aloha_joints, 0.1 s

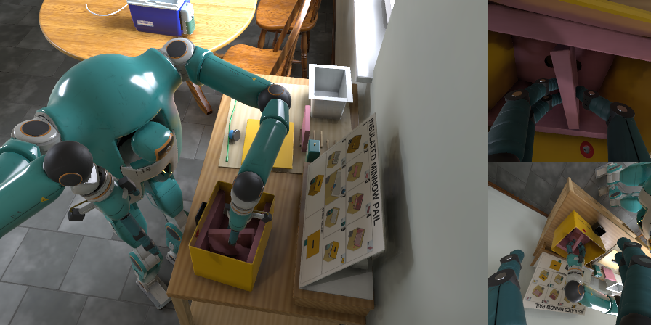R joints 95 75 -42 103 117 -103 -99, 403 -206 1223, 11 29 -95, -94 35 0, 126, tips 0 -75 146, 12 74 147, -12 74 147. L joints 91 34 -72 84 -83 87 10, 453 12 943, -14 -9 -99, 54 -84 0, 12, tips 0 15 144, 12 -16 146, -12 -13 145. Torso joints 483. Base. Camera 856 -391 1942, -43 47 -77, 74 67 0
[1.581, 0.595, -1.262, 1.461, -1.444, 1.524, 0.180, 0.10, 0.000, 0.015, 0.144, 0.012, -0.016, 0.146, -0.012, -0.013, 0.145, 1.666, 1.317, -0.738, 1.805, 2.044, -1.789, -1.732, 1.00, 0.000, -0.075, 0.146, 0.012, 0.074, 0.147, -0.012, 0.074, 0.147, 0.483, 0.000, 0.000, 0.000]

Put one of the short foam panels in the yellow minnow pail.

[1.580, 0.577, -1.265, 1.441, -1.443, 1.530, 0.107, 0.00, 0.000, -0.006, 0.134, 0.012, 0.006, 0.136, -0.012, 0.003, 0.138, 1.669, 1.317, -0.737, 1.805, 2.045, -1.790, -1.731, 1.00, 0.000, -0.075, 0.146, 0.012, 0.074, 0.147, -0.012, 0.074, 0.147, 0.482, 0.000, 0.000, 0.000]
